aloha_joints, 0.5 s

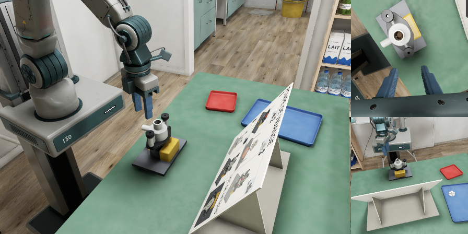R joints 0 8 7 125 -2 46 114, 428 42 223, 0 0 -100, 96 -27 0, 42. Torso joints 540. Camera 891 -442 674, -48 66 -59, 83 56 -4
[-0.002, 0.143, 0.123, 2.190, -0.028, 0.811, 1.986, 0.38, 0.540]

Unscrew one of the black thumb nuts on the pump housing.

[-0.061, 0.185, 0.082, 2.204, -0.026, 0.755, 2.371, 0.38, 0.540]
